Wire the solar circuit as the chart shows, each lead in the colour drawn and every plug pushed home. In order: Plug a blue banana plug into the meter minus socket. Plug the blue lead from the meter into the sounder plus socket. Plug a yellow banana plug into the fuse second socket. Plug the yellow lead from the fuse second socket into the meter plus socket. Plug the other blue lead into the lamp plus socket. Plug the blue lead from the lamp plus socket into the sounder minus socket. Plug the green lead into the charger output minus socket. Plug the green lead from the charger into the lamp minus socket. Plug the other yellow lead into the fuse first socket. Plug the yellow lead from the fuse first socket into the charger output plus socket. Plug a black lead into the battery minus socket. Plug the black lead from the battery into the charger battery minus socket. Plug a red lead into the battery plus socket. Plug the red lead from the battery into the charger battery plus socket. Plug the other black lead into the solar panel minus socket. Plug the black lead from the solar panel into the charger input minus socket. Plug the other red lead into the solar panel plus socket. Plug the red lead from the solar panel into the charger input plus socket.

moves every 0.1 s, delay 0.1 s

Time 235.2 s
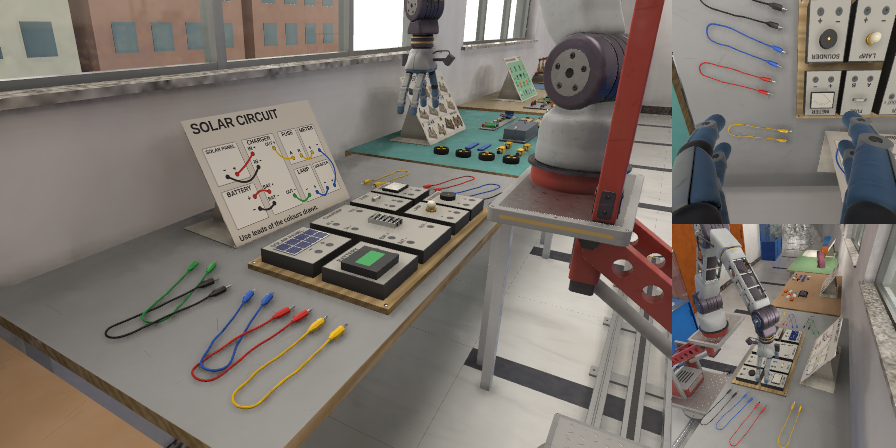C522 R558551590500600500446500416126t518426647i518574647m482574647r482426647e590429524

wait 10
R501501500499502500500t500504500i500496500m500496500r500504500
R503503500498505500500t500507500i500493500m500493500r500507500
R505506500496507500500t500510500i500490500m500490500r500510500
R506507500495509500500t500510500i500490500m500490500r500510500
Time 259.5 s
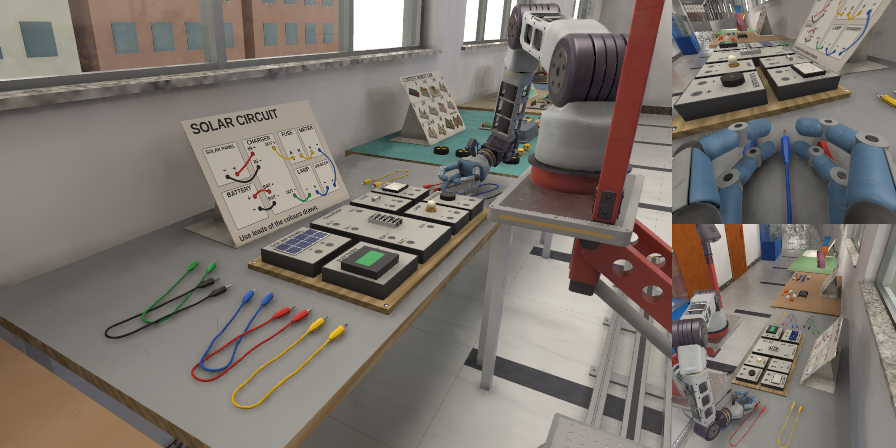C522 R582607584426534442438500579023t518480631i518519630m482518647r482482647e624501577

Rr500499500
hold
Rm500495500r500505500
Rm500485494r500515494
hold
Rm500490495r500509496
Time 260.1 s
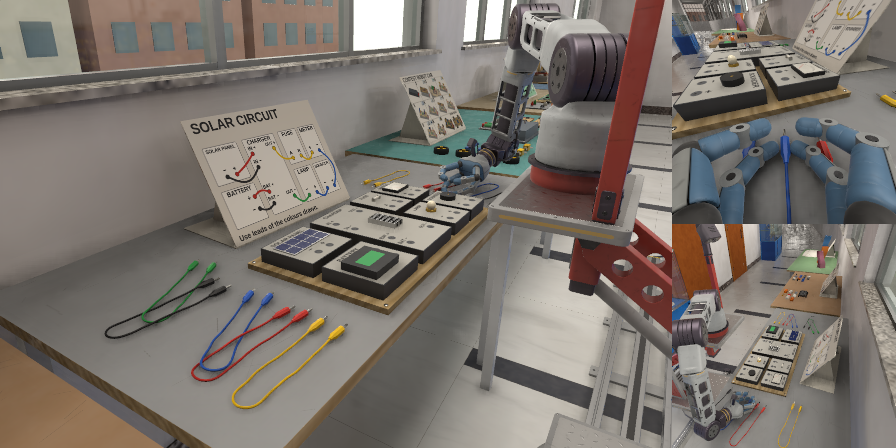C522 R582607584426534442438500579023t518480631i518519630m482512645r482489645e624501577

R500501499m498493497r499507497
Rm497494498r499507498
Rm497494498r499506498
Rm496494498
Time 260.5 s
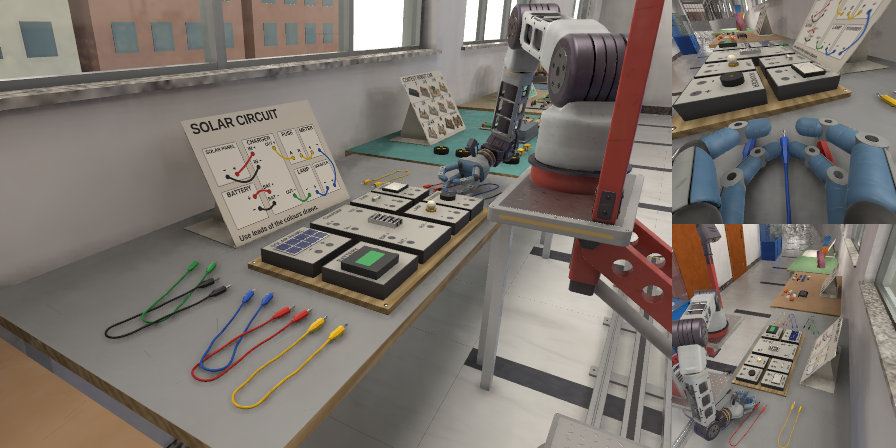C522 R582607583426534442438500579023t518480631i518519630m482513645r482489645e624501577

Rm496494498
Rm496495498
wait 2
R500500500
R500499500
R500497500
R500495500m500493497
R500493500m500491496
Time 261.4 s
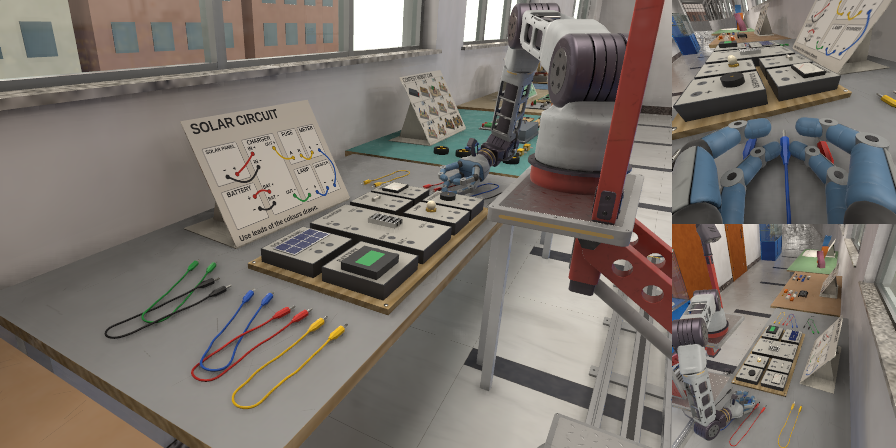C522 R582607583426534442438500579023t518480630i518519630m482513645r482489645e624500577

R500492500m500490496
R500490501m500489496
R501489501m500490496
R501490501r500508497
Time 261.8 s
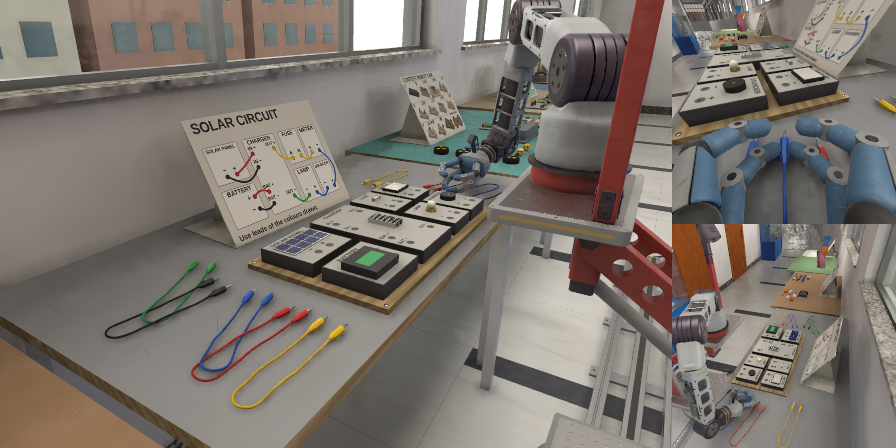C522 R582603584426534442438500579023t518480630i518519630m482511644r482488645e624497577

R500491500
hold
hold
hold
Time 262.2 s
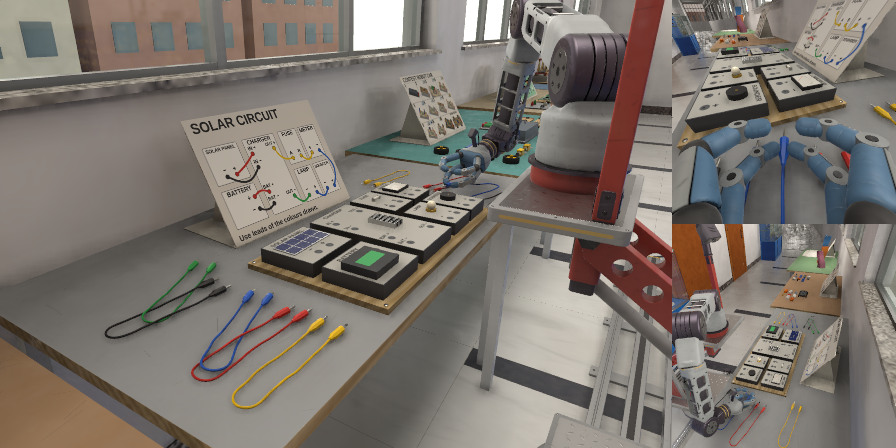C522 R582600584426534442438500579023t518480630i518519630m482511644r482488645e624495576

hold
R499498499502500498500
R498495498503500496500
R496491497505500494500
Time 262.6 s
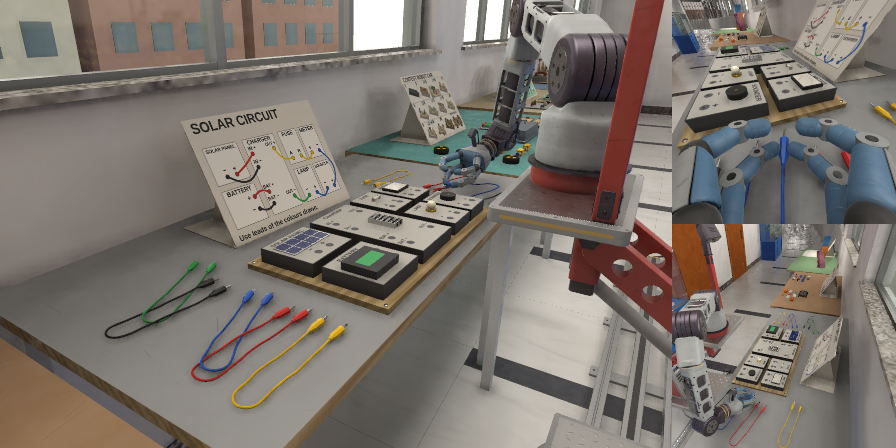C522 R581599583427537443438500579023t518480630i518519630m482511644r482488645e623492575

R495490497507500492500
R494487495509500489500
R493485494510500487500
R492484493510499486500
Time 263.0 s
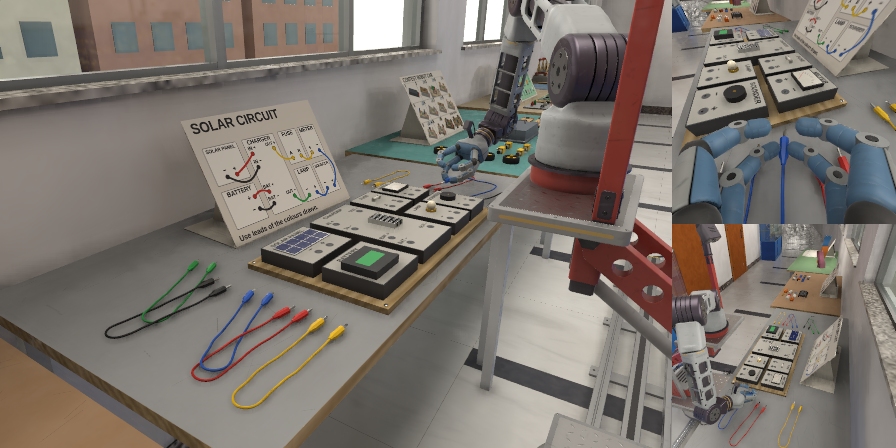C522 R579595581433553448439500579023t518480630i518519630m482511644r482488645e619477571

R492484494511499486500
R491483493511500486500
R491483493511500486500
R489485492510500486500
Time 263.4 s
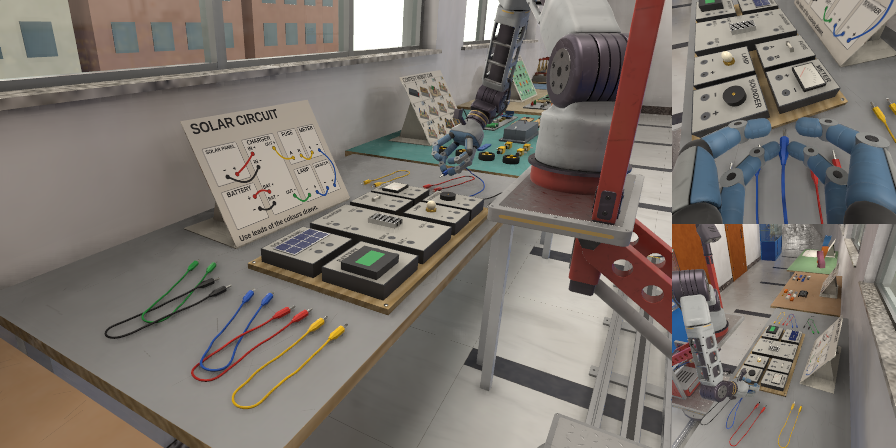C522 R576589579446573458438499579023t518480630i518519630m482511644r482488645e612460561

R488487492510500486500
R487491490511500486500
R485495489511500486500
R484499488510500486500
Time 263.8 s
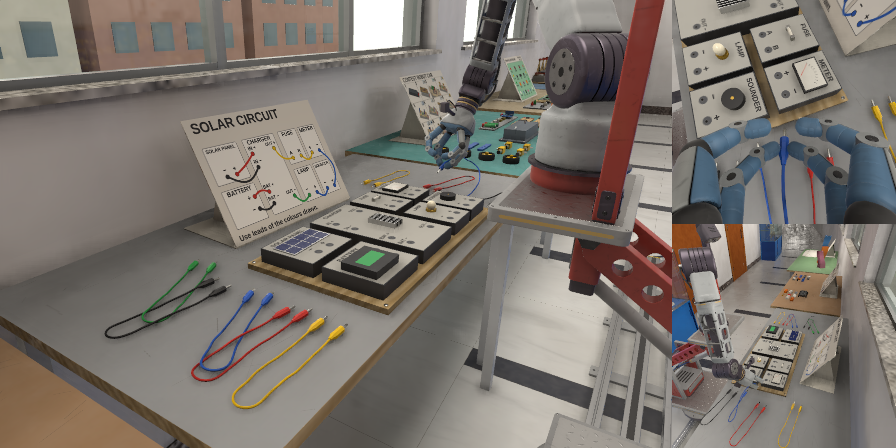C522 R571586575461587470438499579023t518480630i518519630m482511644r482488645e603448550

R483501488510500486500
R483502488511500486500
R482501487511500486500
R483501486510500486500
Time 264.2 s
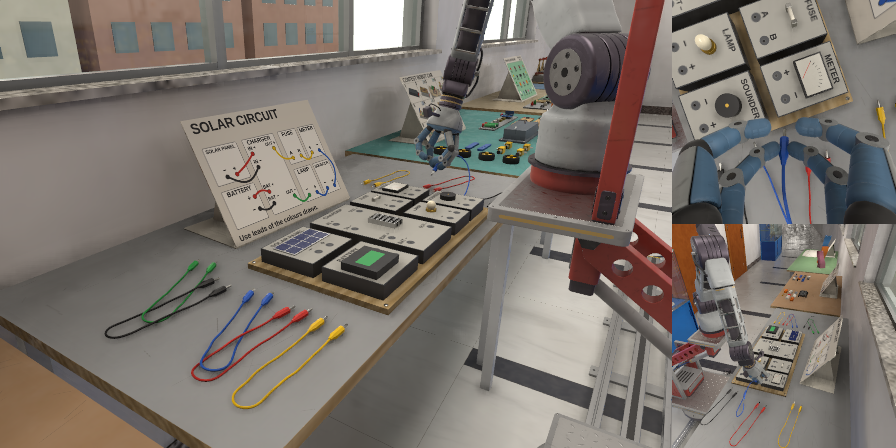C522 R565587571479596484438500579023t518480630i518519630m482511644r482488645e592441541

R483501487510500486500
R484502488511500486500
R483502488511500486500
R483503488510500486500
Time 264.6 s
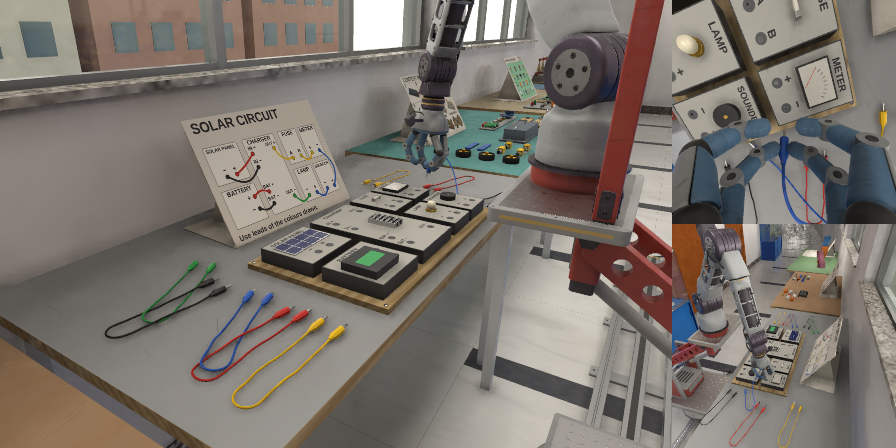C522 R559587566498600499438500579023t518480630i518519630m482511644r482488645e580439533

R483505488510500486500
R486507490509500486500
R489508493509500485500
R492510496507500486500
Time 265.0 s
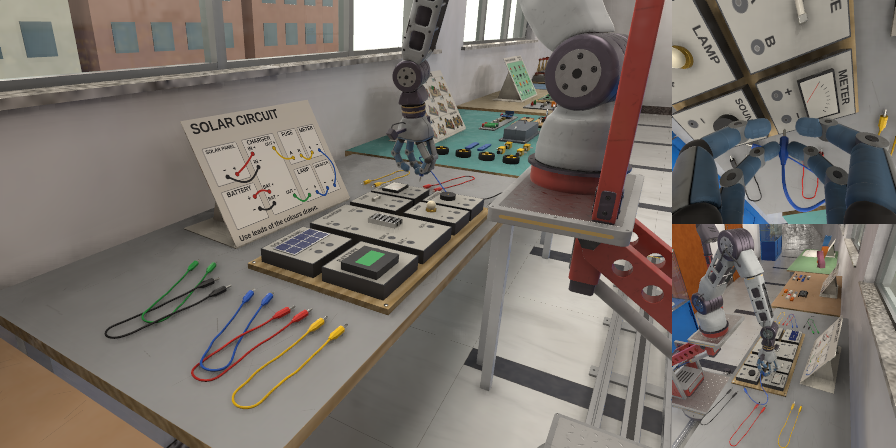C522 R554590562517598511438502578023t518480630i518519630m482511644r482488645e567441527

R494510497506500488500
R496509499505500491500
R498506499503500493500
R499504500502500496500
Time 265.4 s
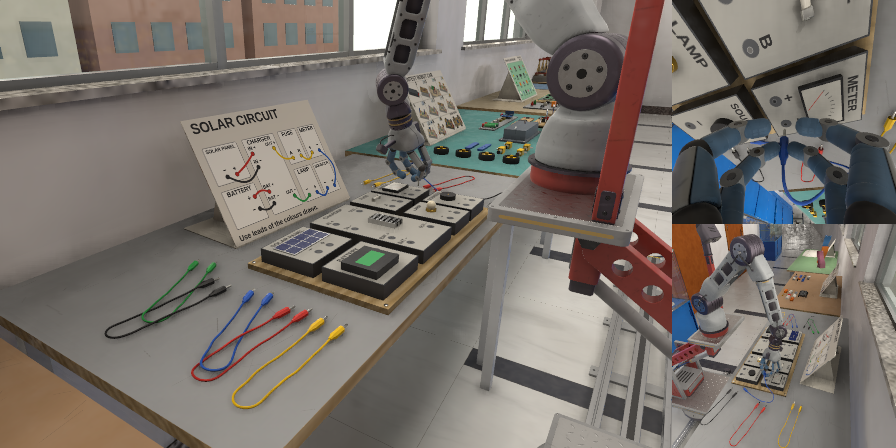C522 R552593561531594518438505578023t518480630i518519630m482511644r482488645e558447526

hold
hold
hold
hold
hold
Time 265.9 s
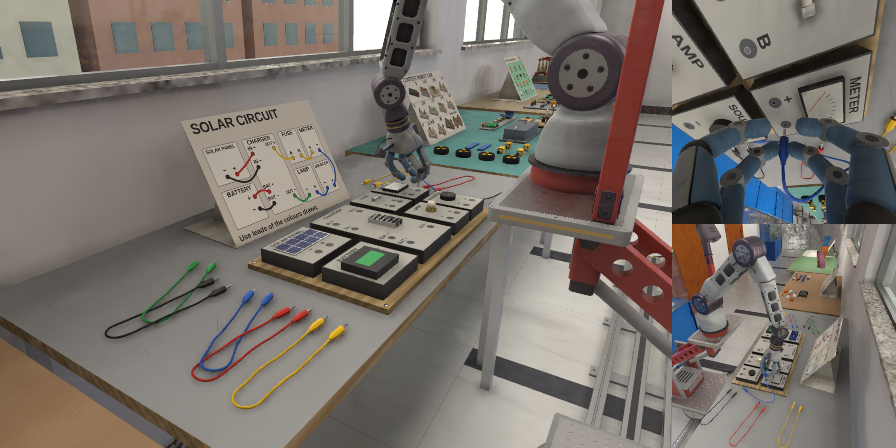C522 R552594562532593519438505578023t518480630i518519630m482511644r482488645e557447526

hold
hold
hold
hold
hold
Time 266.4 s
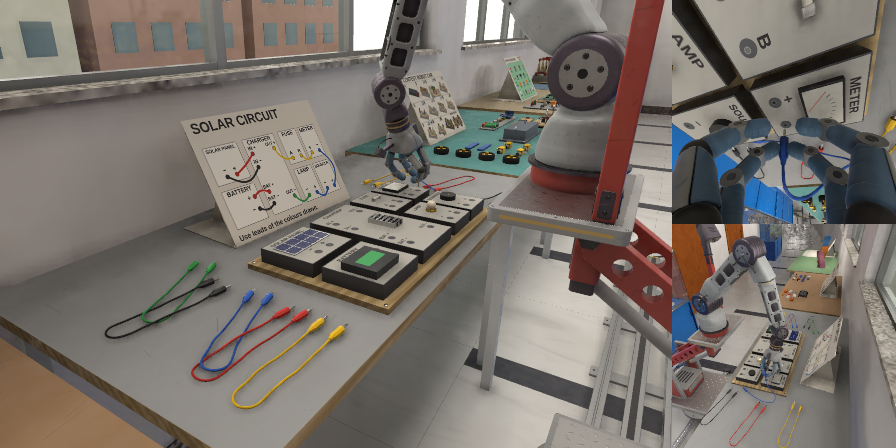C522 R552594562532593519438505578023t518480630i518519630m482511644r482488645e557447526

hold
hold
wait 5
R500502500501500499500
R501504501502500498500
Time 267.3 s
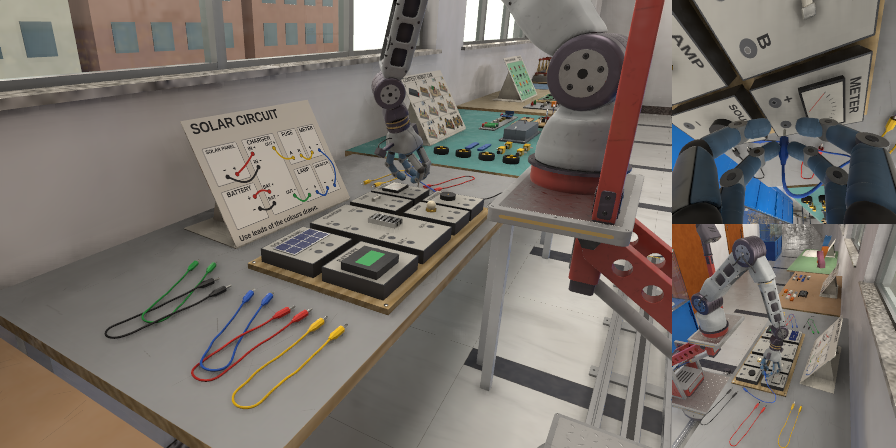C522 R552594562532593519438505578023t518480630i518519630m482511644r482488645e557447526

R501505501502500497500
R501504501502500497500
R500503500
hold
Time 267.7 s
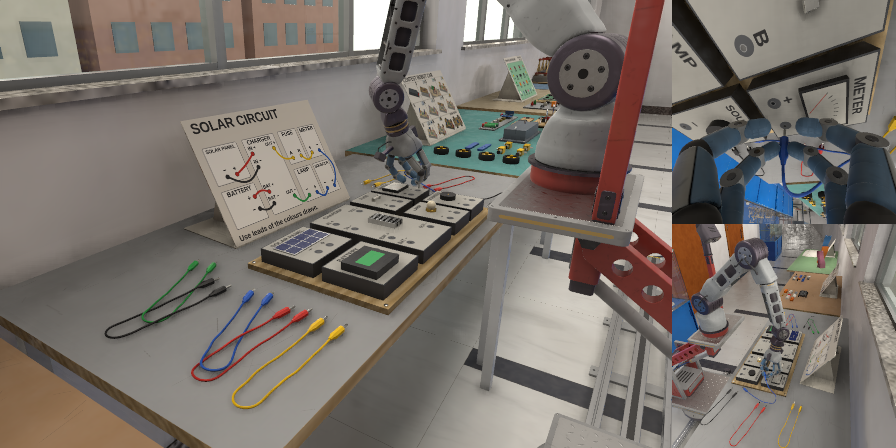C522 R553595562535591521438505579023t518480630i518519630m482511644r482488645e555450527

hold
hold
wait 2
R500501500
hold
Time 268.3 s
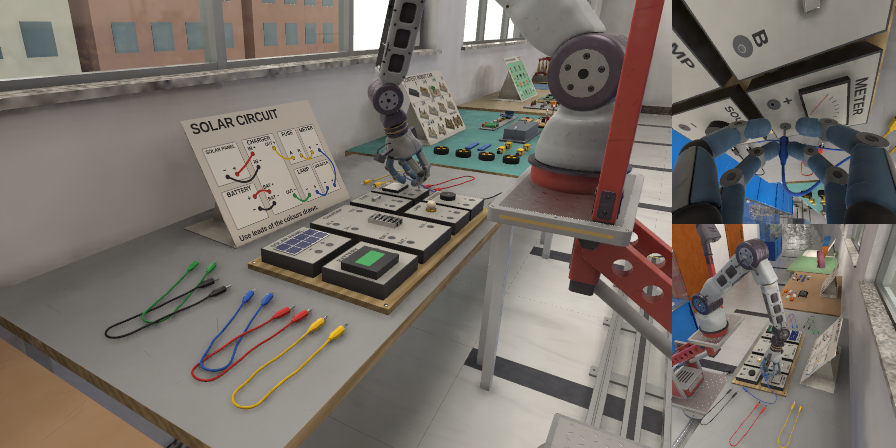C522 R553596562535591522438505579023t518480630i518519630m482511644r482488645e555450527

R500502500
R500502500
R500502500
R500502500
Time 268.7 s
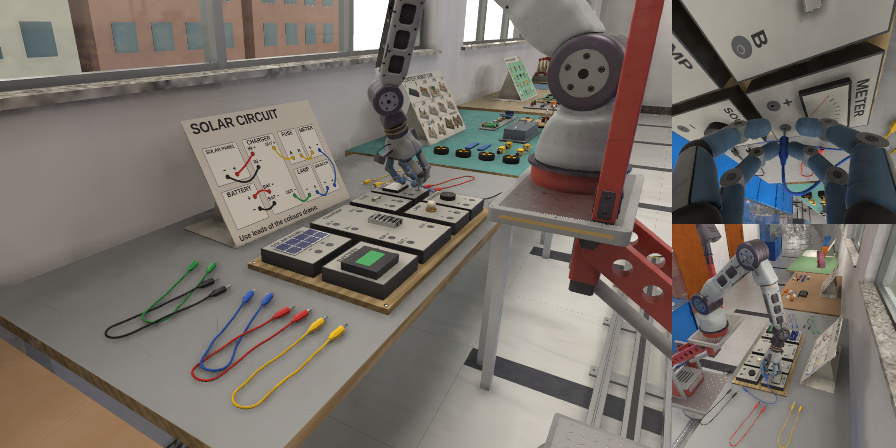C522 R553596562535591522438505579023t518480630i518519630m482511644r482488645e554450527

R500502500
R500502500
R500502500
R500502500
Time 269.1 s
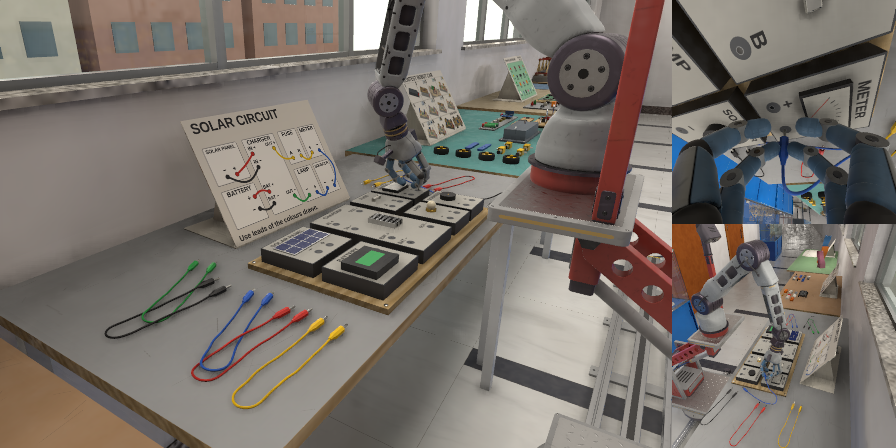C522 R553597562535591522438505579023t518480630i518519630m482511644r482488645e554451527

R500502500
hold
R500502500
R500502500
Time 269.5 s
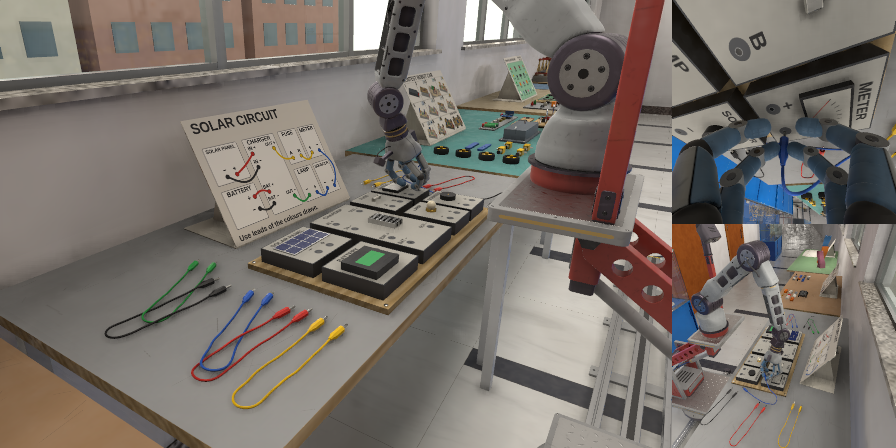C522 R553598562535591522438505579023t518480630i518519630m482511644r482488645e554451528

R500500500
hold
hold
hold
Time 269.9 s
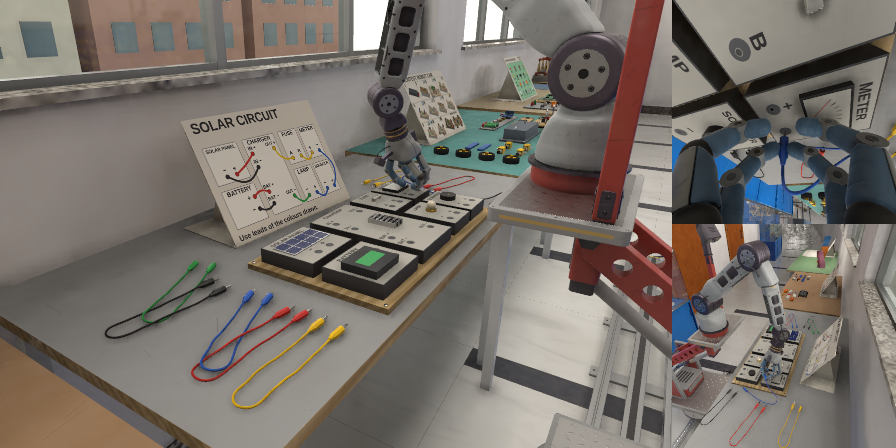C522 R553598562535591522438505579023t518480630i518519630m482511644r482488645e554451528

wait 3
R500501500
R500502500
R500503500
R500503500
hold
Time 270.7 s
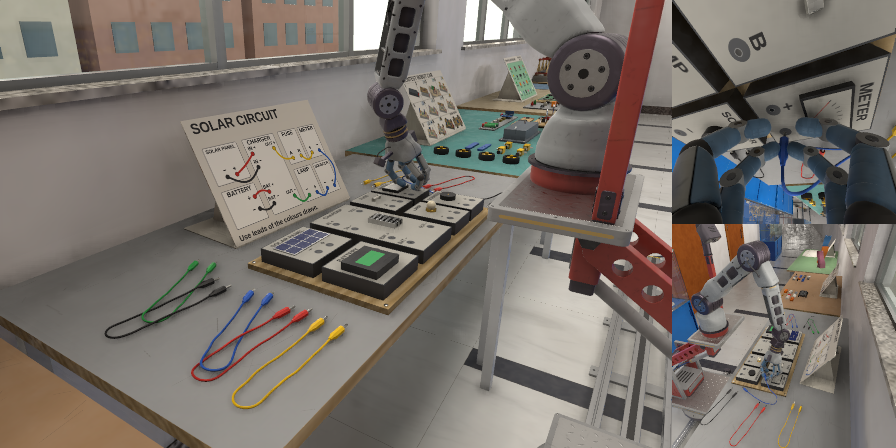C522 R553598562535591522438505579023t518480630i518519630m482510644r482488645e553452528

hold
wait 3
R500502500
R500503500
R500503500
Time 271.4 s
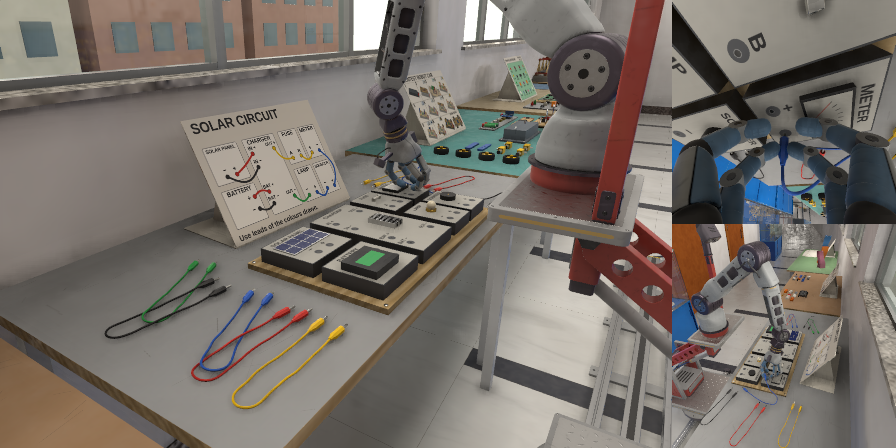C522 R553599562535591522438505579023t518480630i518519630m482510644r482488645e553452528

R500503500
hold
hold
hold
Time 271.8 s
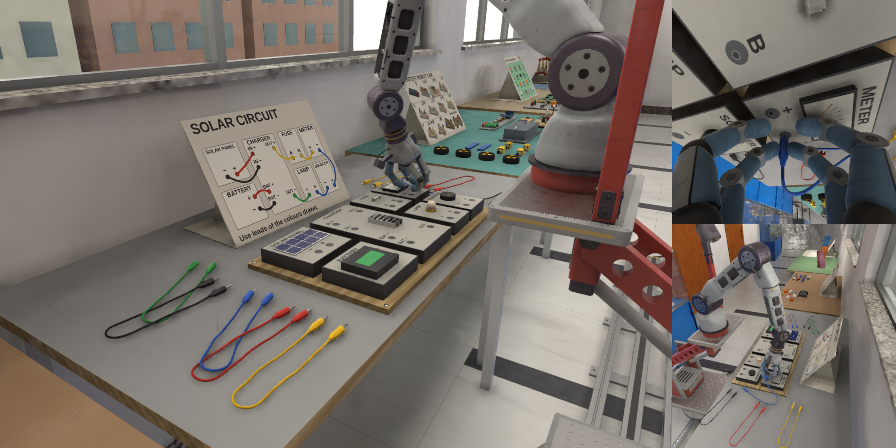C522 R553599562535591522438505578023t518480630i518519630m482510644r482488645e553453528

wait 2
R501503500
R501504500
hold
R500504500
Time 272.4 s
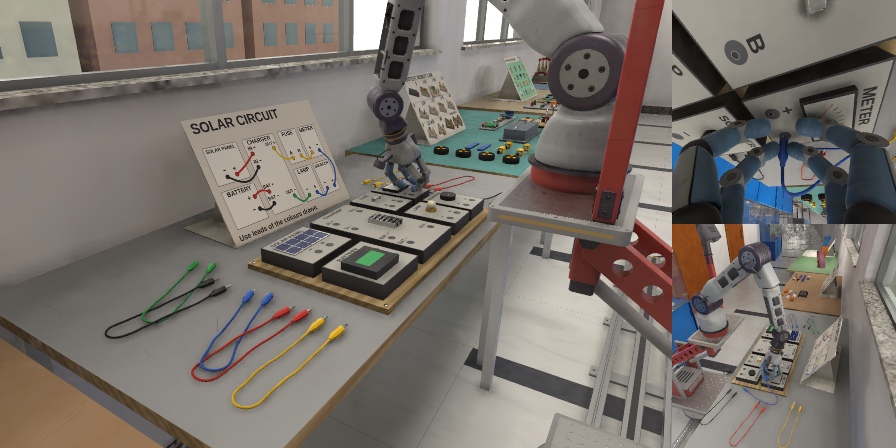C522 R553600562535591522438505579023t518480630i518519630m482510644r482488645e553453528

hold
R500504499500500500500
hold
hold
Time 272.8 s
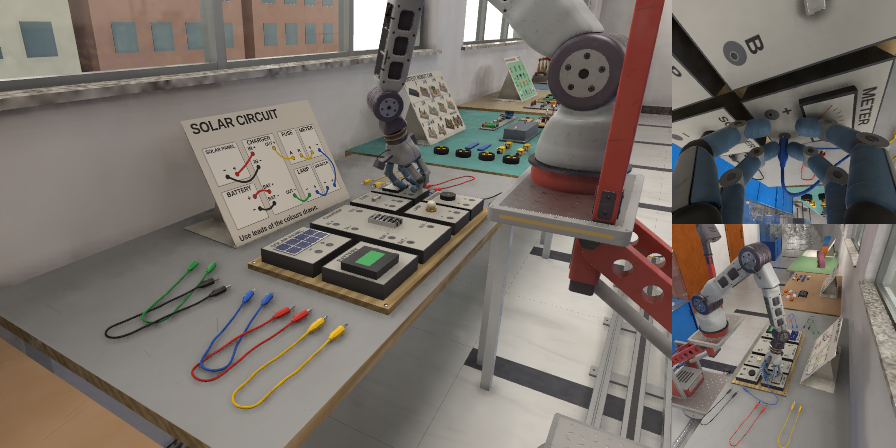C522 R552600562535591522438505579023t518480630i518519630m482510643r482488645e552453528

R501504500
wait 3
R501505500
R501506500
R501507500
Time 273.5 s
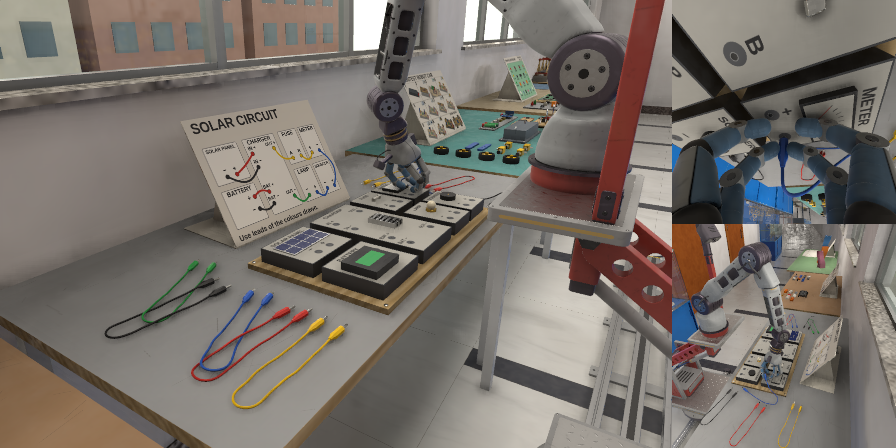C522 R552600562535591522438504579023t518480630i518519629m482510643r482488645e552453528

R501507499
hold
hold
hold
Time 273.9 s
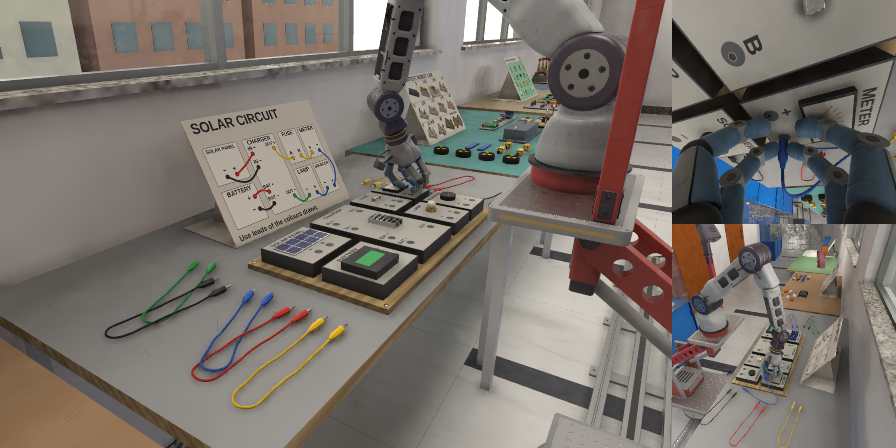C522 R552600562535591522439504579022t518480630i518518628m482510643r482487645e552453529

hold
Ri500499500m500507499r500495500
Rr500492500
Rm500507498r500492499
Ri500500502m500508500r500495500
Ri500501502m500503501r500501500
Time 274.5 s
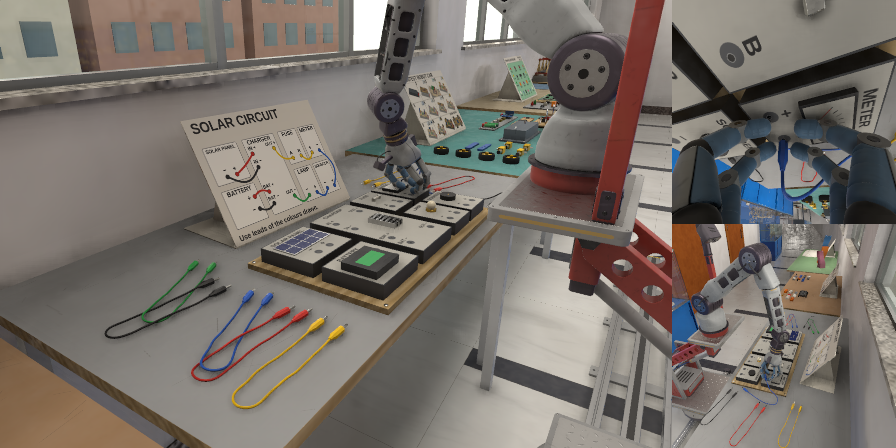C522 R553601562535591522439504579021t518480630i518517626m482516642r482481645e552454529

Rr500504501
Rm500499501
hold
Rm500499500
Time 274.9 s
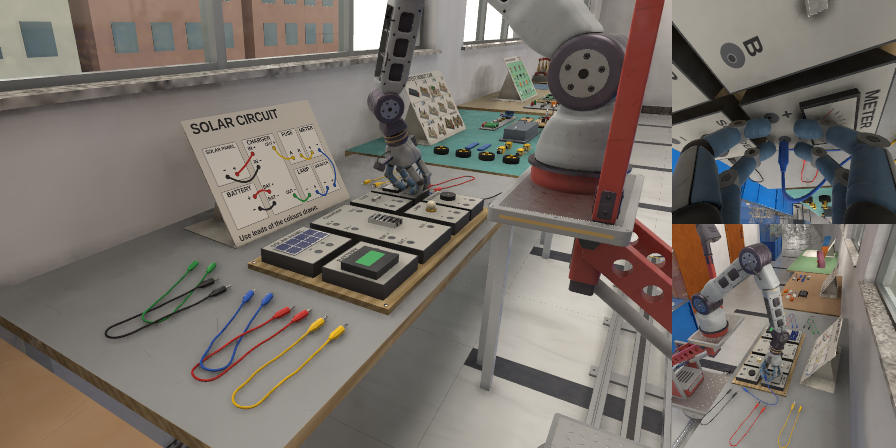C522 R553601562535591522438504579021t518480630i518517626m482519643r482483646e552454529

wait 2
R500500500
R501496500
R501491500
R502486500m500499501
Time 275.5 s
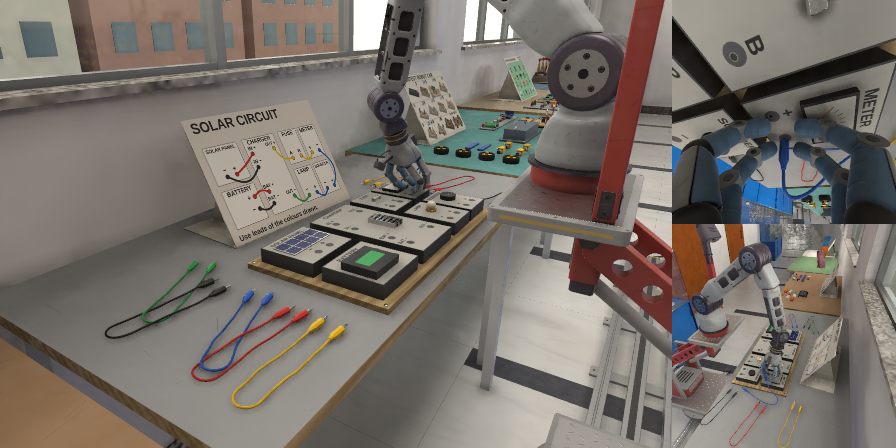C522 R553599562535591522438505579022t518480631i518518628m482518643r482484646e553452528

R502487500m500499502
R501490500m500498503r500500501
R500495499
hold
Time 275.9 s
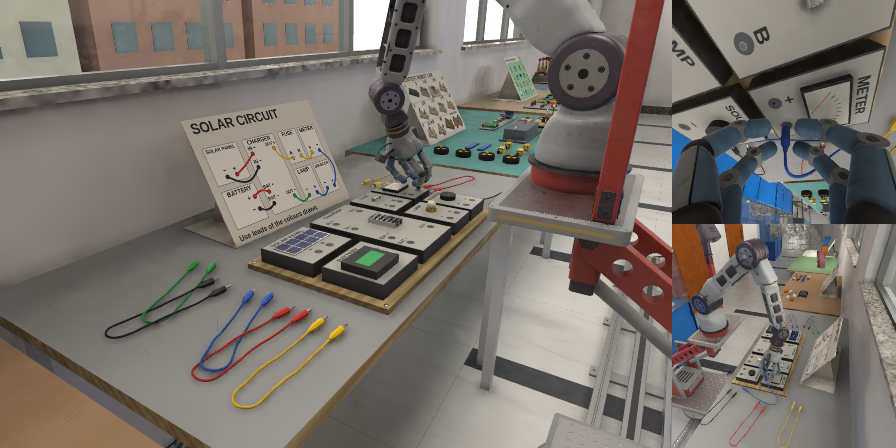C522 R553595562535591522438505579022t518480631i518518628m482517646r482484646e555449526

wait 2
Rm500491500r500510499
hold
Rm500491499
Rm500491498
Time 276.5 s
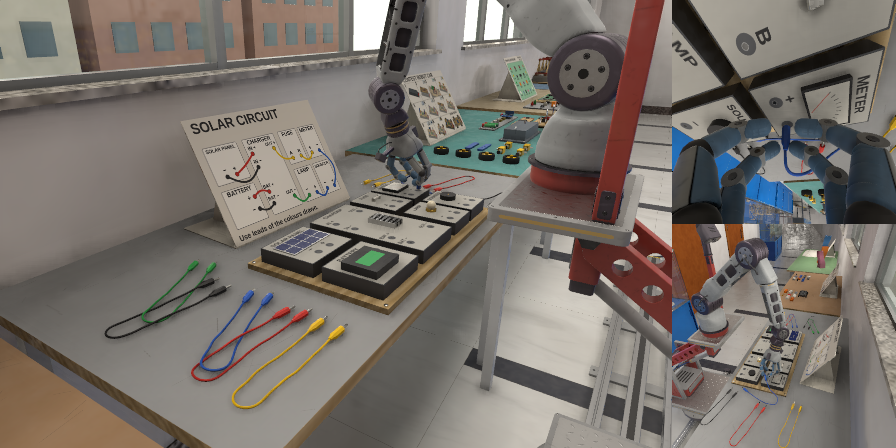C522 R553595562535591522438505579022t518480631i518518628m482511647r482490646e555449526

Rm500487496r500507498
Rm500486495r500510496
Rm500485493r500513494
Rm500485493r500515493
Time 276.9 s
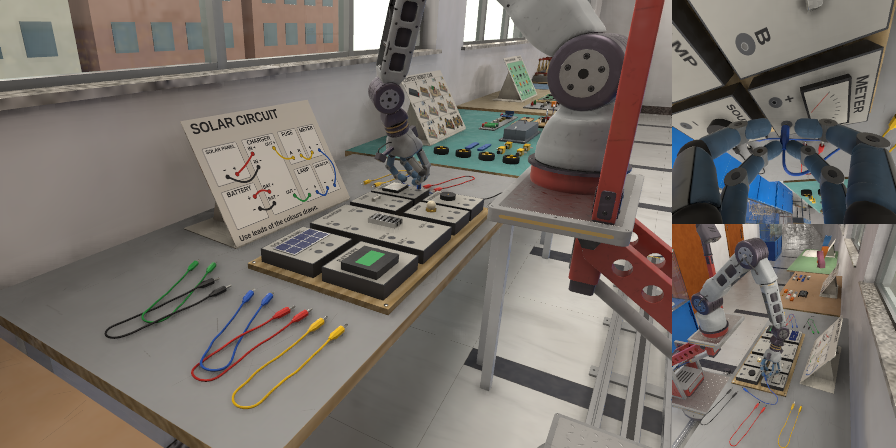C522 R553595562535591522438505578022t518480630i518518628m482509647r482491647e555449526

hold
Rr500515493
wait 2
R501502500
R501503500
R501504500
R500505500
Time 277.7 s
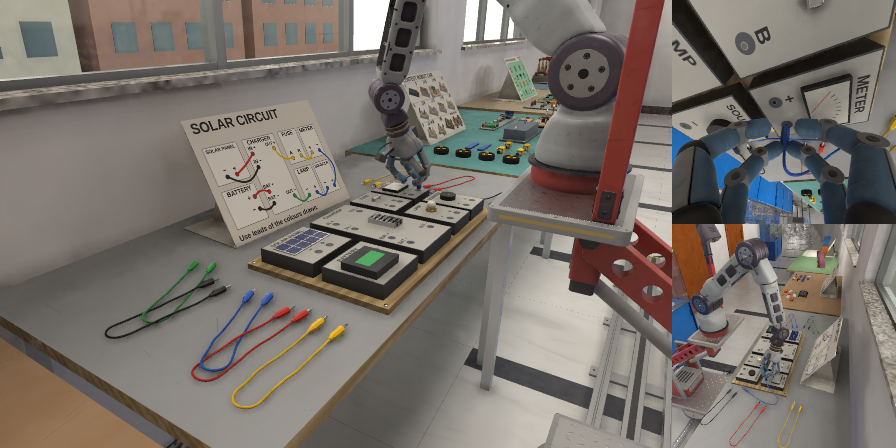C522 R553595562535591522438505579022t518480630i518518628m482510647r482491646e555449526

R500505500
Rm500495498r500504499
Rm500493497r500506498
Rm500490495r500509497
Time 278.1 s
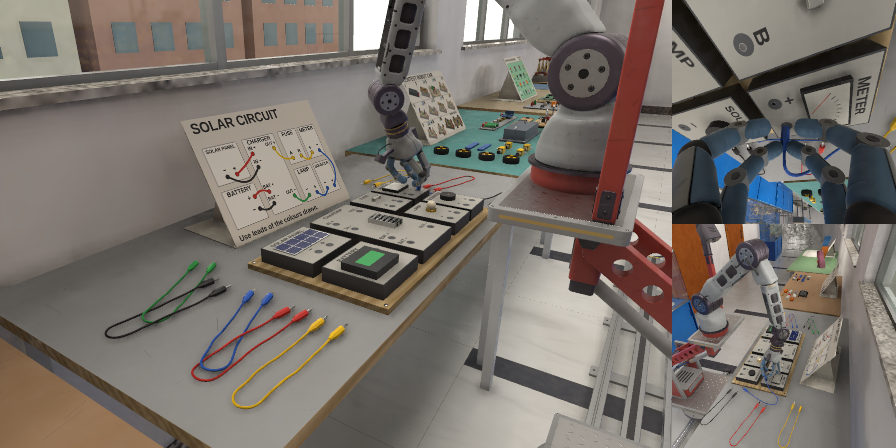C522 R553596562536591522438505579022t518480630i518518628m482510647r482491646e554450527

R501503500m500486494r500511496
Rr500513495
Rm500486494
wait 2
R501504500
hold
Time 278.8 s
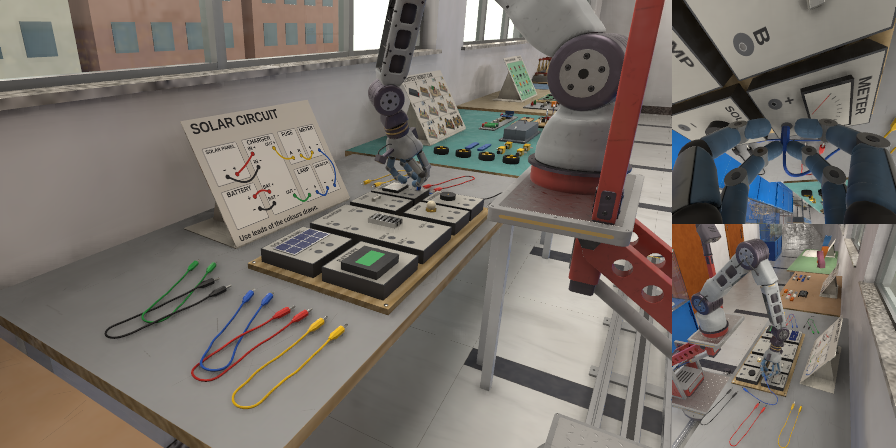C522 R553596562535591522438505579022t518480630i518518628m482510646r482491646e554450527

R500505500
R500505500
R500505500
hold
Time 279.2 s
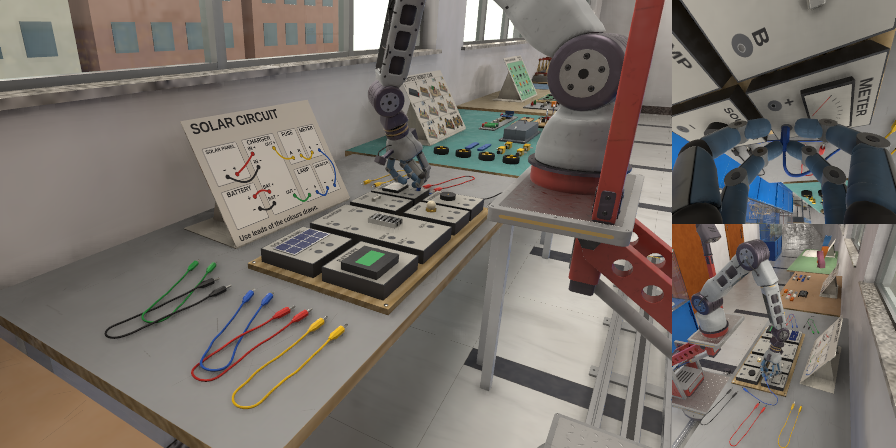C522 R553597562536591522438505579022t518480630i518518628m482510646r482491646e554451527

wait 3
R500504500
R500505500
R500506500
R501507500
Rm500494499r500505498
Rm500491499r500507498
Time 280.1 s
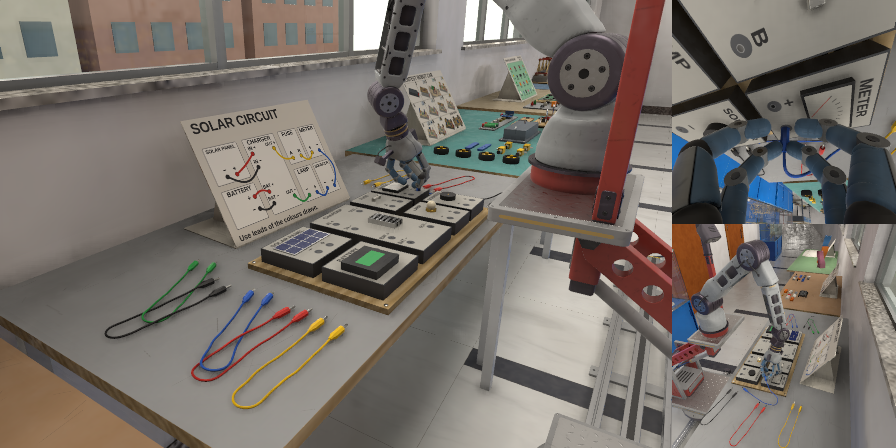C522 R553597562536591523438505579022t518480630i518518628m482510646r482491646e554451527

Rr500510497
Rr500512496
Rm500488496
Rm500486495r500513496
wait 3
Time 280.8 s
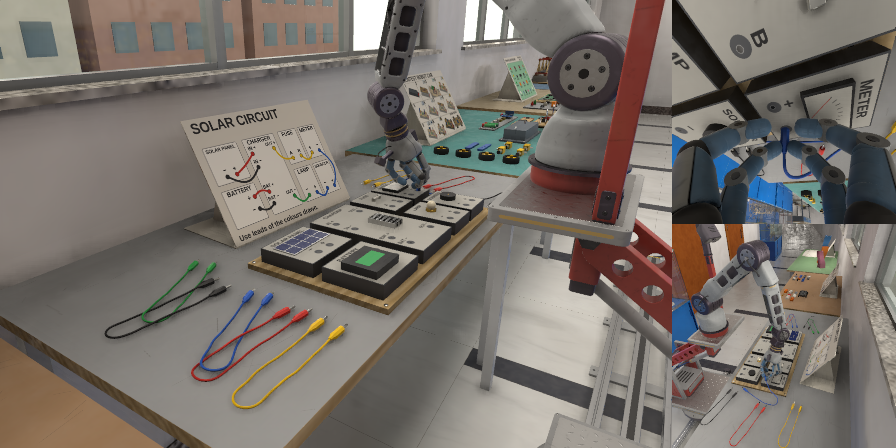C522 R553597562536591523438505579022t518480631i518518628m482511647r482490647e554451527

R501503500
R501501500
R501499500
R501498500
R501498500
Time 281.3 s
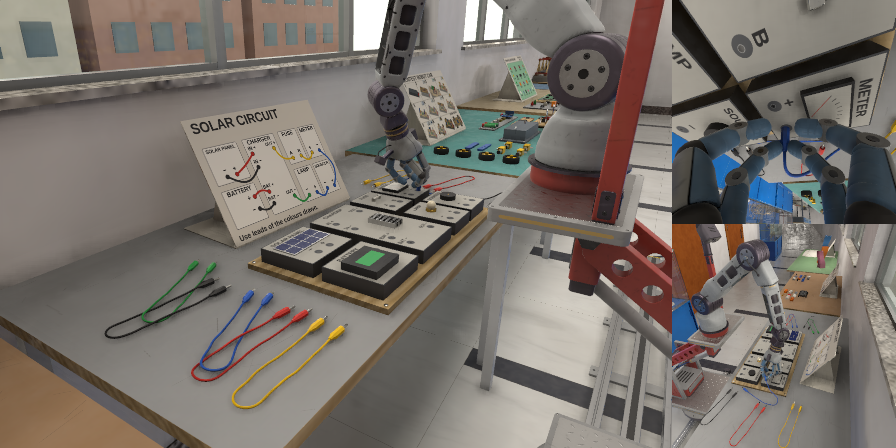C522 R553597562535591522438505579022t518480631i518518628m482511648r482491647e554450527

hold
Rm500492496r500505497
Rm500490495
Rm500488494
Rm500485494r500507496
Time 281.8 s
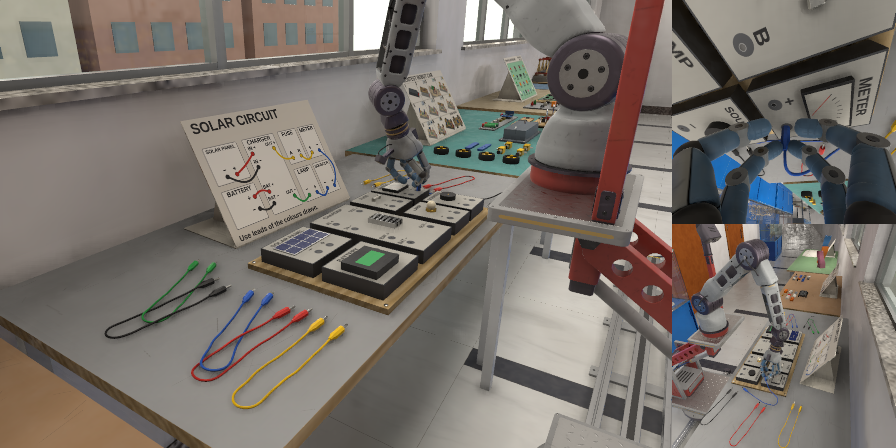C522 R553596562535591522438505579022t518480631i518518628m482511647r482491647e555450527

Rm500485493r500509495
Rm500485493r500512494
hold
Rm500509500r500491500
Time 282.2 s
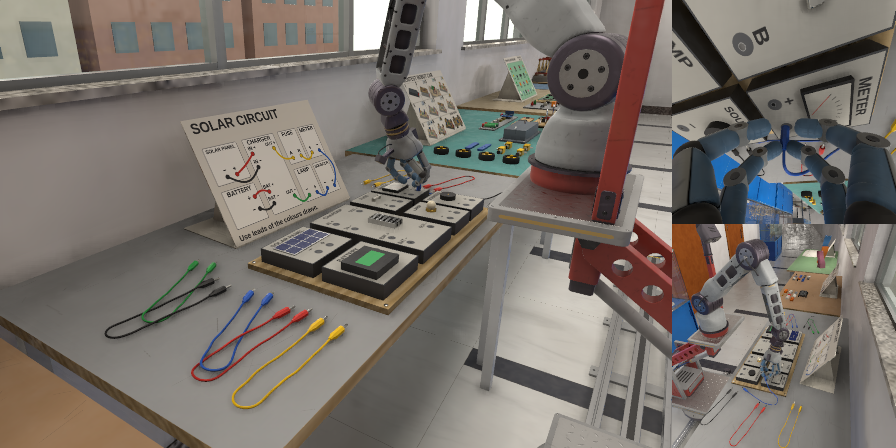C522 R553596562535591522438505578022t518480630i518518628m482510647r482490646e555450527

Rm500507499r500493499
Rm500507499r500493499
Rm500507500r500494500
Rm500503501r500497501
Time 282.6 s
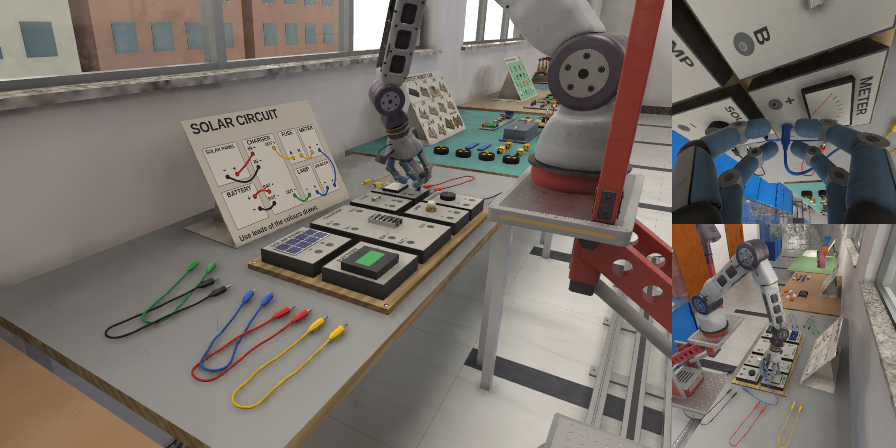C522 R553596562535591522438505579022t518480630i518518628m482516646r482484645e555450527

Rm500501501r500499501
hold
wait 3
R497495498
R494490495
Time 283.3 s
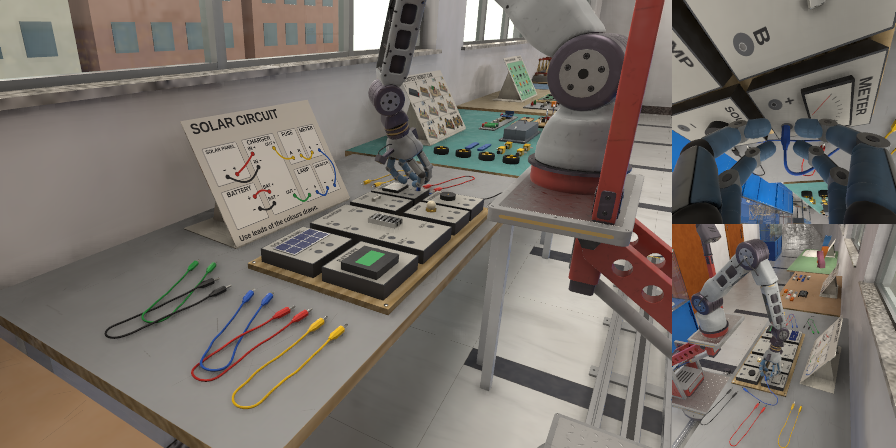C522 R553596562535591522438505579022t518480631i518518628m482518647r482482646e555450527

R492484493500499501500
R491481494499499502500
R494478495496497503500
R497478496494494505500
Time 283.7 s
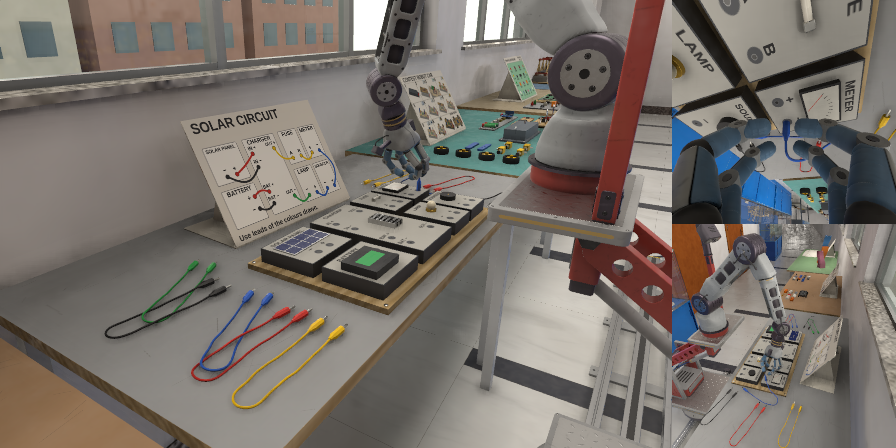C522 R550588559533592521436505577022t518480630i518518628m482518647r482482646e558444522

R503480498492492508500
R506483500491490509500
R508485502490489510500
R508485502490489510500
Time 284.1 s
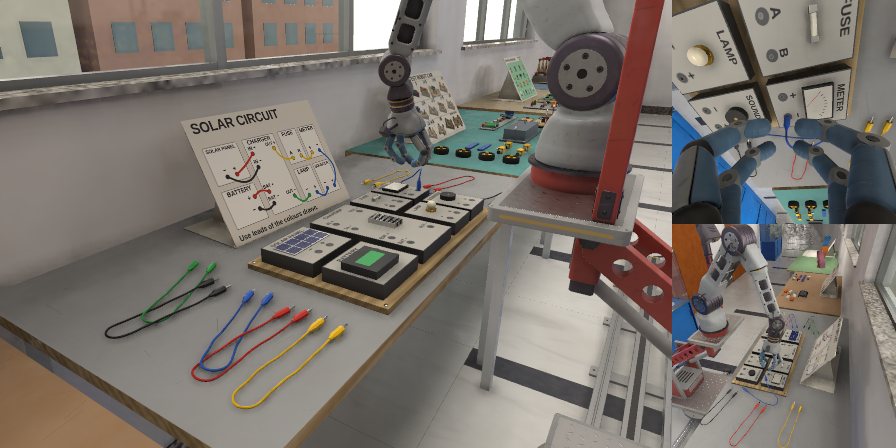C522 R551581558519597513426506567022t518480630i518518628m482518647r482482646e569436520

R509485502490490510500
R509486502490489510500
R509486503490489510500
R509487503489489510500
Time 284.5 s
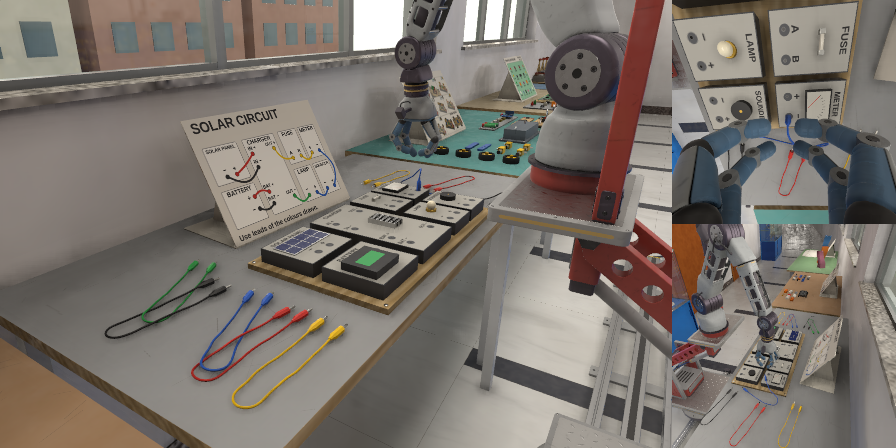C522 R554575559504600501417503555022t518480630i518518628m482518647r482482646e580431520

R510491504489489508500
R510496505488488507500
R511499506487488505500
R512501507486488503500
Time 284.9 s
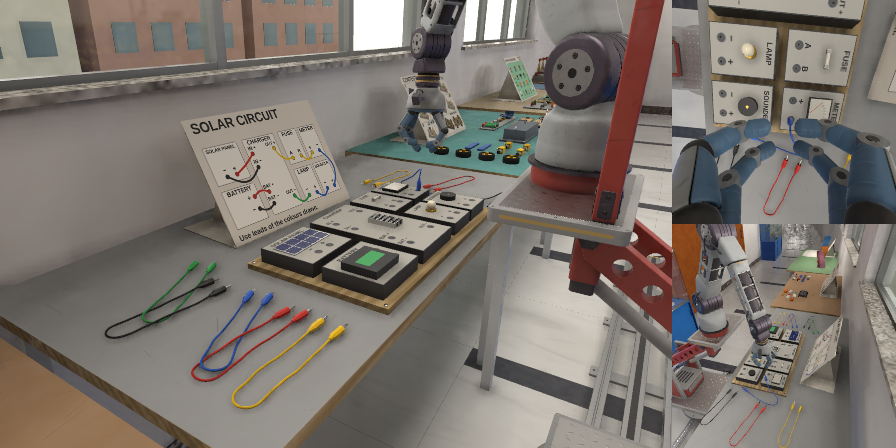C522 R558573560496599484409502541022t518480630i518518628m482518647r482482646e586431525

R513503508486489501500
R513505508486489501500
R513505508486489501500
R512505508486488502500
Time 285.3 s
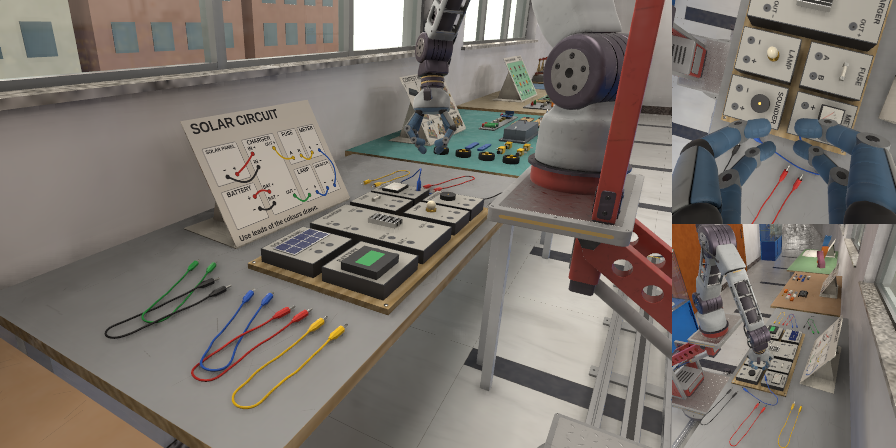C522 R563574563498594465403507525022t518480630i518518628m482518647r482482646e587438535

R512505508486488501500
R512505508486489501500
R512505508486489501500
R512505508487489502500
